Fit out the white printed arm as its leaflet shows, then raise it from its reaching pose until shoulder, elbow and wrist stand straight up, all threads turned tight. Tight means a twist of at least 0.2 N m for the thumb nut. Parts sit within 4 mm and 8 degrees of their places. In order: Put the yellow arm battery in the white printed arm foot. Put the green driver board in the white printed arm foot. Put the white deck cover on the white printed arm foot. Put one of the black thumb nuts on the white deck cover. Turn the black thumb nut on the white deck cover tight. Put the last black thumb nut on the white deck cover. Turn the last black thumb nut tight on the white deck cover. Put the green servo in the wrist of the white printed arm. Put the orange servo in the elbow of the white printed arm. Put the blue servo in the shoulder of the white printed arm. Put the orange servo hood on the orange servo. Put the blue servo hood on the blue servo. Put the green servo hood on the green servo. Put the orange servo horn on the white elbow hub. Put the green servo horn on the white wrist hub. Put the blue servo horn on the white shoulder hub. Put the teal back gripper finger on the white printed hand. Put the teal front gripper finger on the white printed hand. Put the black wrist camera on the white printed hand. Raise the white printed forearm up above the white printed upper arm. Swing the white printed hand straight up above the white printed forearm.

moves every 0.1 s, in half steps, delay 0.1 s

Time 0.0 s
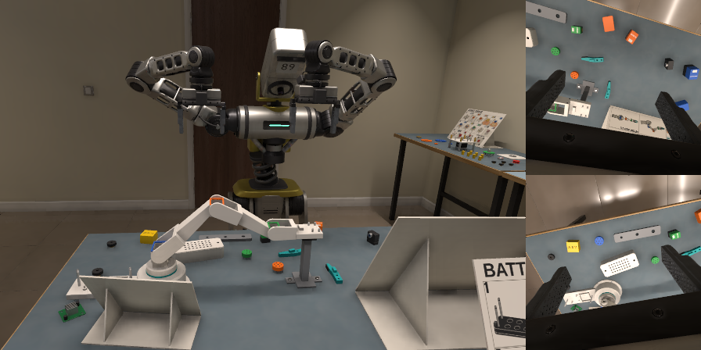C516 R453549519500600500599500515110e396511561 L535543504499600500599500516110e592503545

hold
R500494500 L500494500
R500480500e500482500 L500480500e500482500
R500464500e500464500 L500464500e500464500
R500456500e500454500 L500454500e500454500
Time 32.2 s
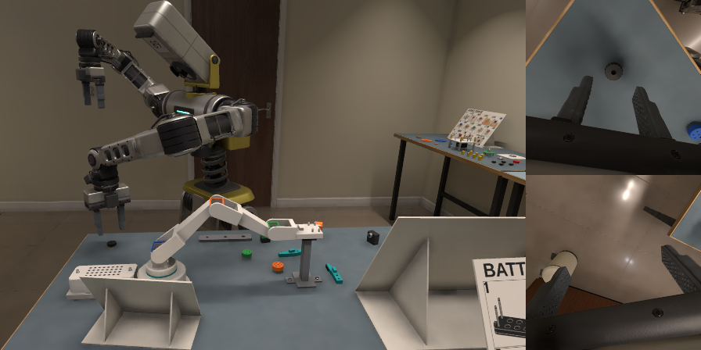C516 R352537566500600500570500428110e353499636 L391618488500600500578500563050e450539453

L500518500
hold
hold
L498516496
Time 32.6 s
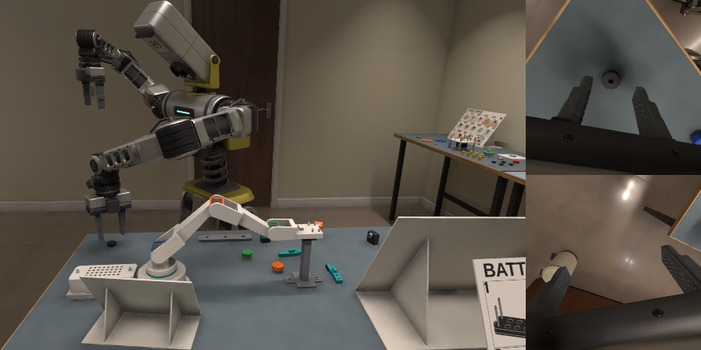C516 R352537566500600500570500428110e353499636 L391622488500600500578500563050e449542453

L497530494
L498534496
L498528498
L500516500
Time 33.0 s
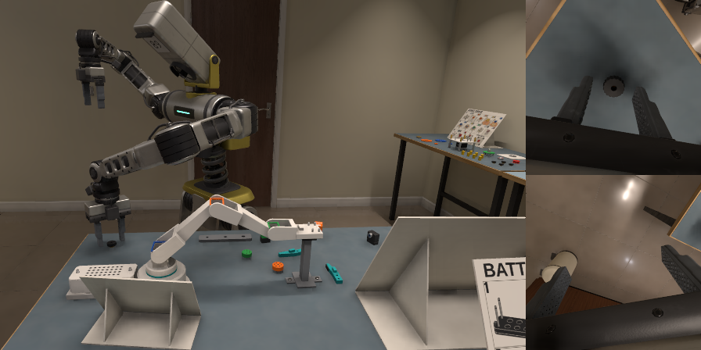C516 R352537566500600500570500428110e353499636 L391627487500600500578500563050e448544454

L500506500
L500502500
L500502500500500502460
L500500500500500502460
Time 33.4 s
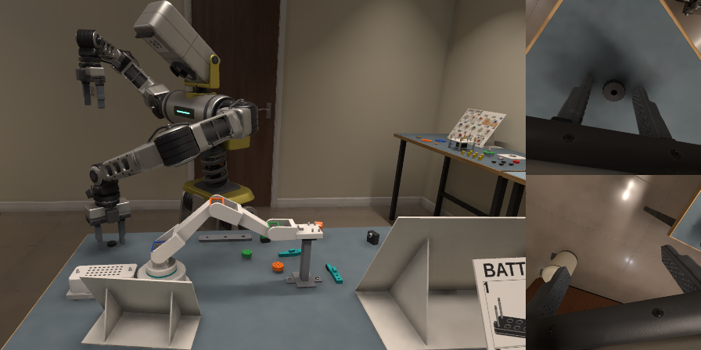C516 R352537566500600500570500428110e353499636 L391629487500600500578500563048e448546454

L500500500500500500468
hold
hold
hold
L500472498500498500500
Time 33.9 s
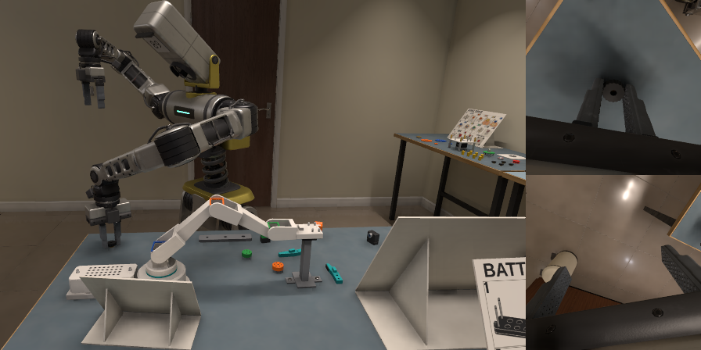C516 R352537566500600500570500428110e353499636 L391629487499600500578500563025e448546454

L501446490500490500500
L500436456498462498500
L500442421498434498500
L500446401498418498500
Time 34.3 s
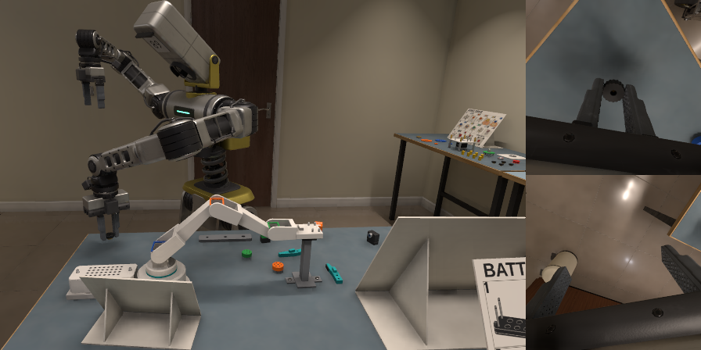C516 R352537566500600500570500428110e353499636 L391620483500600499569501572025e451541452

L503454397500414498500
L503460395502414500500
L505466395504414501500e527486491
L506474401504414501500e519490494
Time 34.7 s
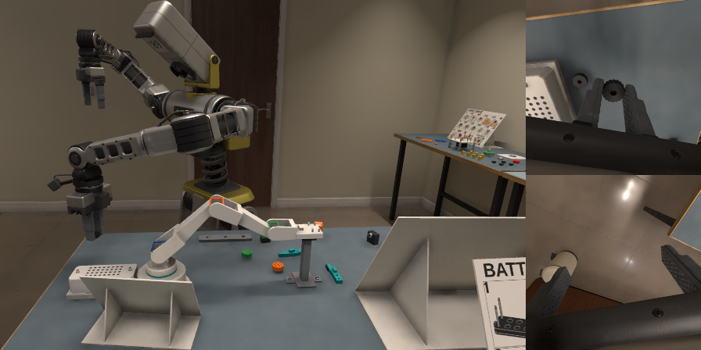C516 R352537566500600500570500428110e353499636 L390610461501600500513500599025e458537449

L509484408504414500500e512496497
L512496420500414498500e506502497
L512502434496418499500e508498499
L510510452494432499500
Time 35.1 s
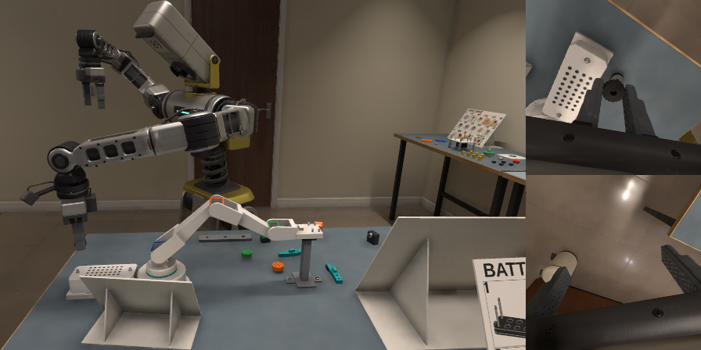C516 R352538566500600500570500428110e353499636 L392606441500600503450497587025e462536448

L508518467494450499500
L504526483496472500500
L501530496
L500520500
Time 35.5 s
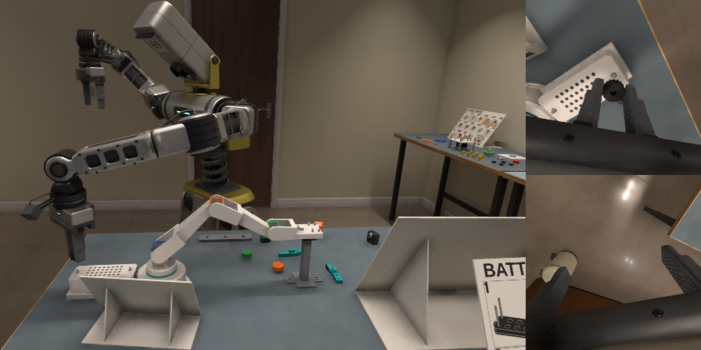C516 R352537566500600500570500428110e353499636 L393609434500600500421500561025e462537448

hold
hold
hold
L500502500
L498506498502500498500
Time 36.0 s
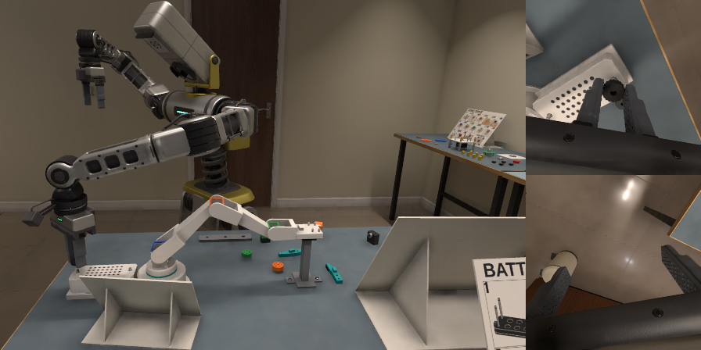C516 R352537566500600500570500428110e353499636 L393612434500600499421500561025e462538448

L496510499
L498510500
L500508500
L502508500
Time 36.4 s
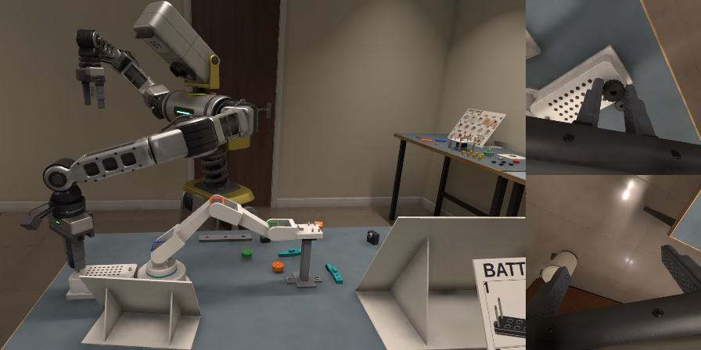C516 R352537566500600500570500428110e353499636 L393614433501600500421501561025e460539448

L500510500
L500510500
L500508500
L498510500
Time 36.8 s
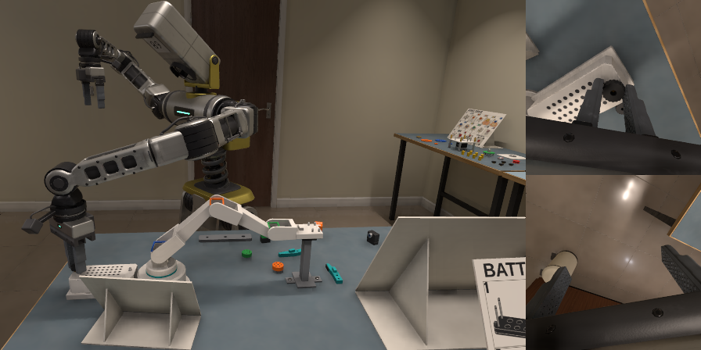C516 R352537566500600500570500428110e353499636 L393616433501600500421500561025e460540448

L498514500
L500500500
hold
hold
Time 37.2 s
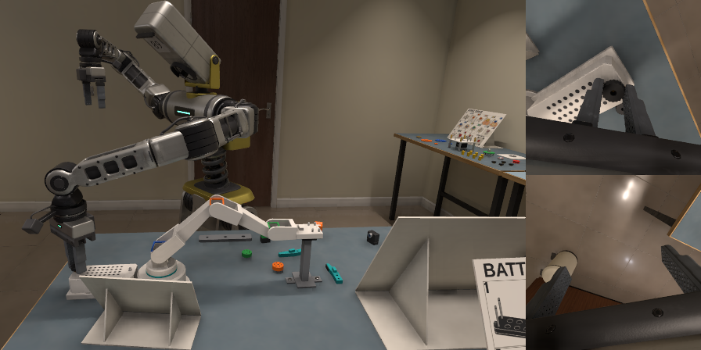C516 R352537566500600500570500428110e353499636 L393616433501600500421501561025e460540448

hold
hold
hold
L498500500500544500500
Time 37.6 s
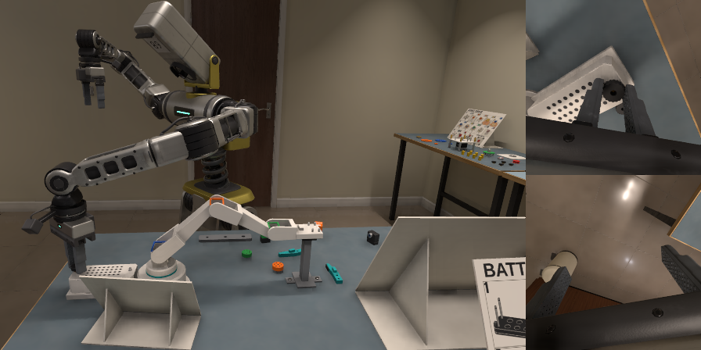C516 R352537566500600500570500428110e353499636 L393616433501600500421501561025e460540448

L498502500500590500500
L498502500500608502500
L500502500500608502500
L500502500502608502500
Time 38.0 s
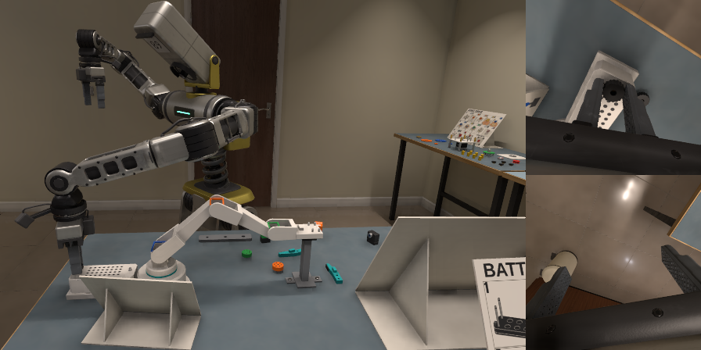C516 R352537566500600500570500428110e353499636 L393616433501600500472500596025e460541448

L498502500502608500500
L498502500502608500500
L498502500502608502500
L498502500502608502500
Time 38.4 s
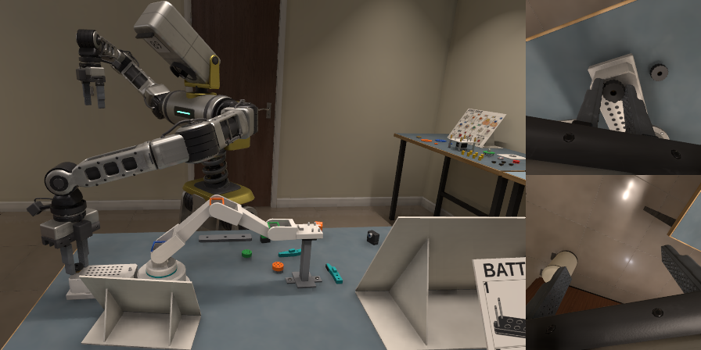C516 R352537566500600500570500428110e353499636 L393616433501600500549500587025e460542448

L498502500502608500500e496500500
L498502500502608500500
L498502500502610500500
L498502500502610500500
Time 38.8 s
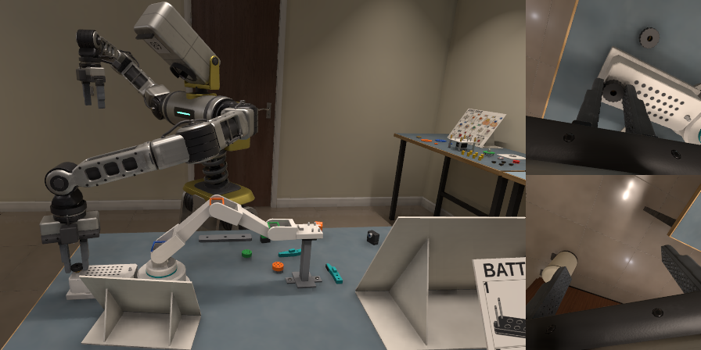C516 R352537566500600500570500428110e353500636 L393616433500600500597500525025e461542448

L498502500502608500500
L498502500502608500500
L498502500502608500500
L498502500502608500500e494498501
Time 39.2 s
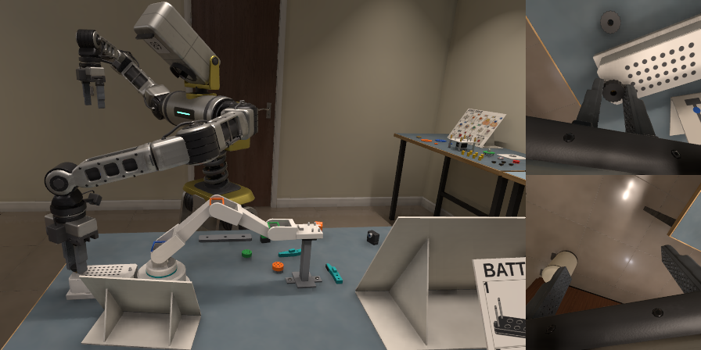C516 R352537566500600500570500428110e353500636 L393616433501600501585500447025e461543448

L498502500502600500500
L498502500500564502500
L498502500500524502500
hold
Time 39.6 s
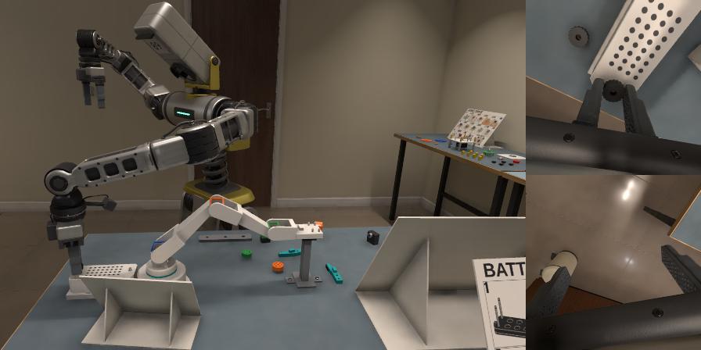C516 R352537566500600500570500428110e353500636 L393616433501600501541500409025e461543448

hold
L498502500502500500515
L498502500502500500512
hold
hold
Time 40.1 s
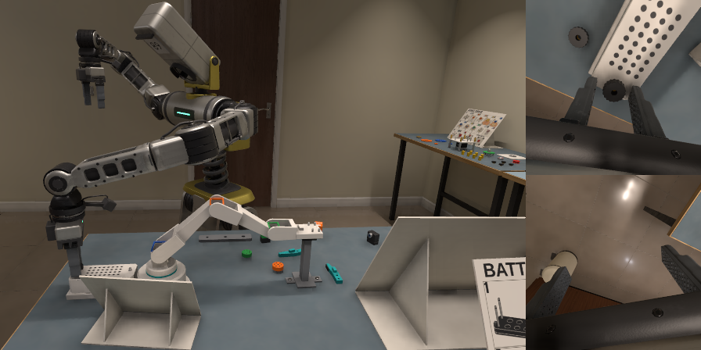C516 R352537566500600500570500428110e353500636 L393616433501600501540501408039e460543448

L502500500500490500500
L502500500498450500500
L500500500498406500500
L500500500500386500500
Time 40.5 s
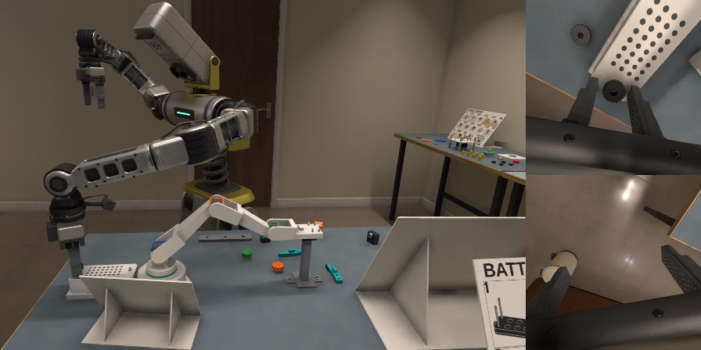C516 R352537566500600500570500428110e353500636 L393616433501600501554500416037e461543448

L500500500500382500500
L500500500500382498500
L500500500500380498500e500492502
L500500500498380500500
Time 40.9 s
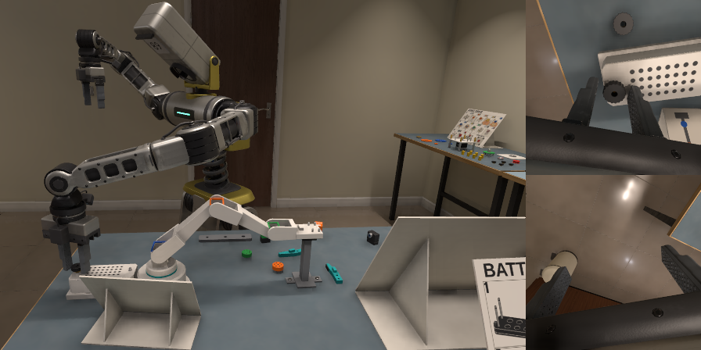C516 R352537566500600500570500428110e353500636 L393616433501600501599500486037e460543448

L500500500498382500500
L500502500500382500500
L500500500500380500500
L500500500500382498500
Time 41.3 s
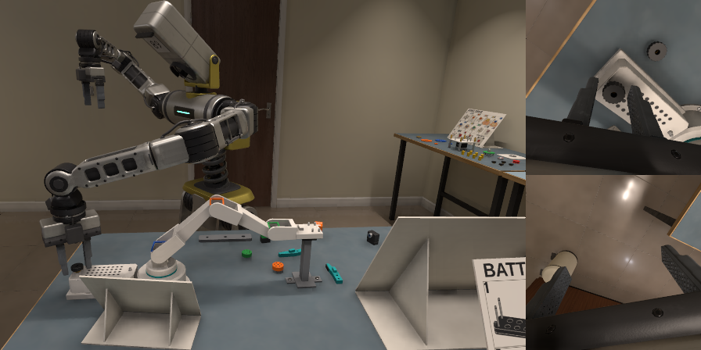C516 R352537566500600500570500428110e353499636 L393616433500600501573499568037e460542448

L500500500498382498500
L500500500498382500500e496490499
L500500500498382500500
L500498500500380500500
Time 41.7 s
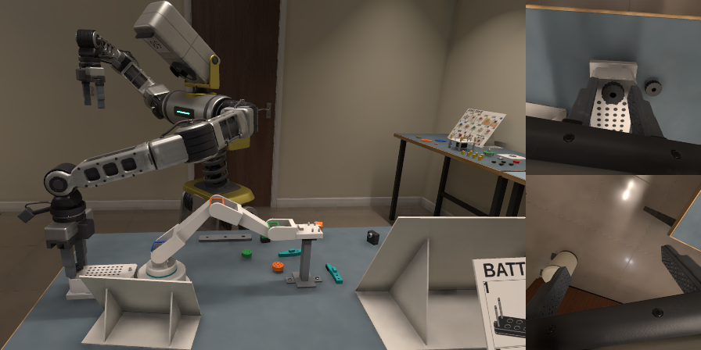C516 R352538566500600500570500428110e353500636 L393616433500600500494500600037e460541448

L500498500500380500500
L500500498498382498500
L500500500498382498500
L500500500500380500500
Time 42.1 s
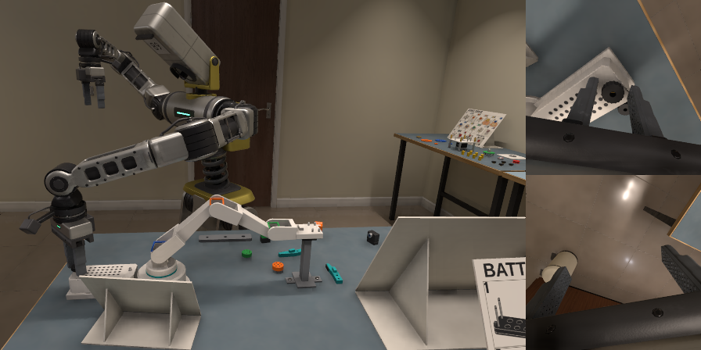C516 R352537566500600500570500428110e353500636 L393616433501600500419501558037e460541448

L502500500500380500500
L502500500500382498500
L500500500498382498500
L498500500498382500500e496492500
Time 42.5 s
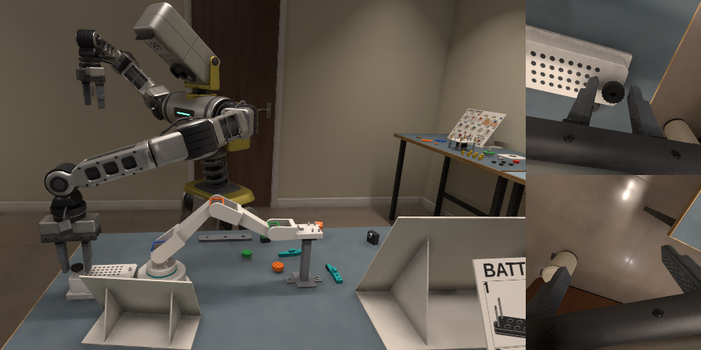C516 R352537566500600500570500428110e353500636 L393616433501600500404501474037e460540448

L498500502500382500500
L500500500500380500500
L502502500500388498463
L500500500500430500500
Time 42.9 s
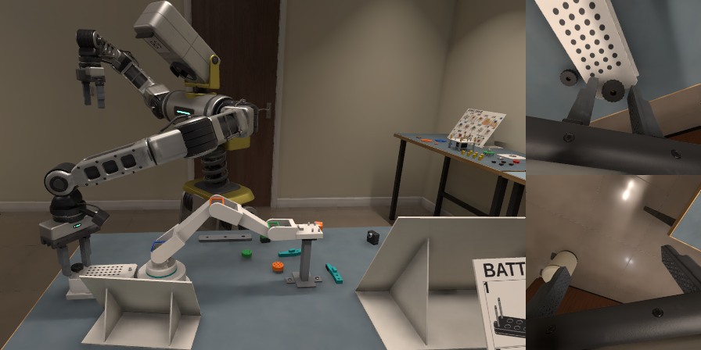C516 R352537566500600500570500428110e353499636 L393616433501600501459501409037e459539448

hold
L500500500500496500500
L500500500500508500500
L500500500500550500500
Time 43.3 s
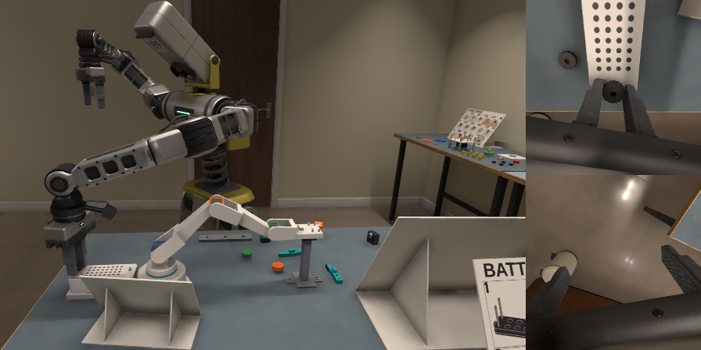C516 R352537566500600500570500428110e353499636 L393616433501600501490501401025e459539448

L500500500500594500500
L500500500500614500500
L498500500500618502500
L498498498502620502500e498498500
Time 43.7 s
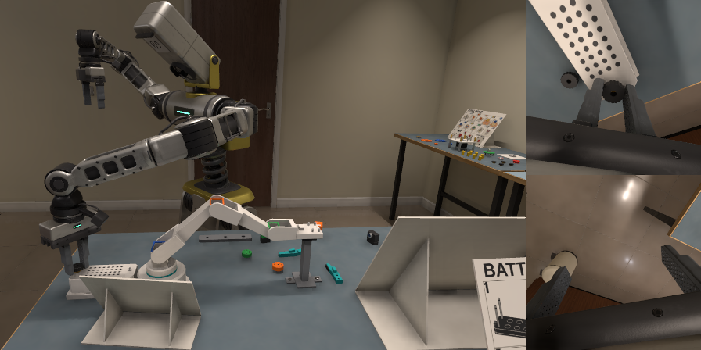C516 R352537566500600500570500428110e353499636 L393616433502600500437501422025e460540448

L498498498502620500500
L500500498500618500500
L500500498500618502500
L498500498500620502500
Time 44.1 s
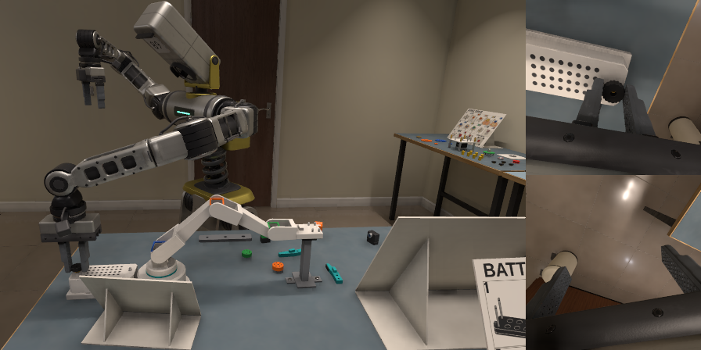C516 R352537566500600500570500428110e353500636 L393616433502600500400502500025e460540448

L498500498500620502500
L498500498502618502500
L498500498502618502500
L498500500502620502500
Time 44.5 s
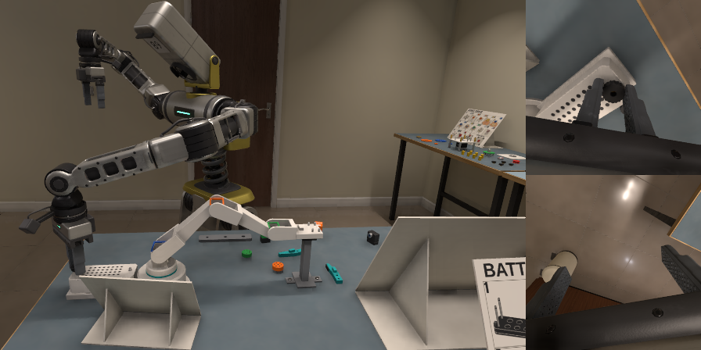C516 R352537566500600500570500428110e353500636 L393616433501600500436501577025e460541448

L498500500502620502500
L498500500502620502500e500494500
L498500500502618502500
L498500500502618502500
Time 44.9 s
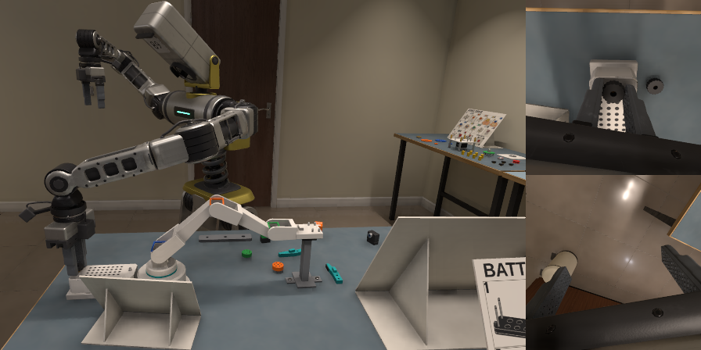C516 R352537566500600500570500428110e353499636 L393616433501600500520500598025e460541448

L498500500504620501500
L498500500502620500500
L498500500502618500500
L498500500502618500500
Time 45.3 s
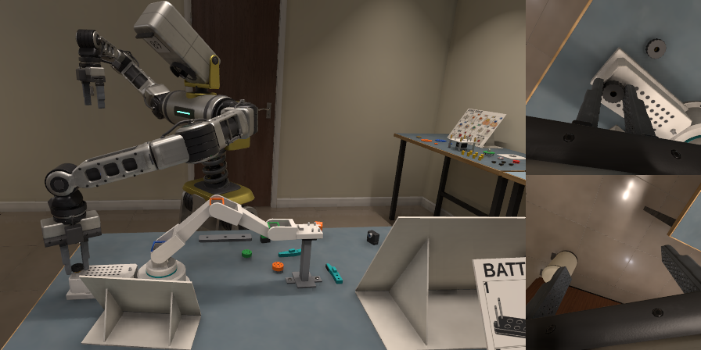C516 R352537566500600500570500428110e353499636 L393616433500600500589500547025e460542448

L498500500502620500500
L498500500502620500500
L498500500502618500500
L498500500502618502500
